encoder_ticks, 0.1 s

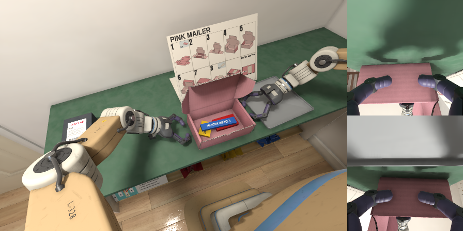R joints 60 34 -87 64 -43 29 -61, 429 -137 35, 0 77 -64, -100 0 0, 38, tips 0 -27 131, 0 27 132. L joints 61 33 -88 63 -42 30 -61, 431 134 33, 0 -77 -64, 100 0 0, 39, tips 0 27 130, 0 -28 132. Torso joints 554. Base. Camera 128 240 610, 55 -11 -83, -30 -95 -7
2731,2436,1059,2780,1561,2376,1351,38,0,-27,131,0,27,132,2736,2427,1043,2769,1572,2384,1355,39,0,27,130,0,-28,132,554,0,0,2048

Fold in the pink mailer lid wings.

2760,2494,1068,2813,1530,2399,1355,37,0,-27,130,0,27,131,2769,2484,1048,2802,1539,2411,1355,37,0,26,130,0,-27,131,554,0,0,2048
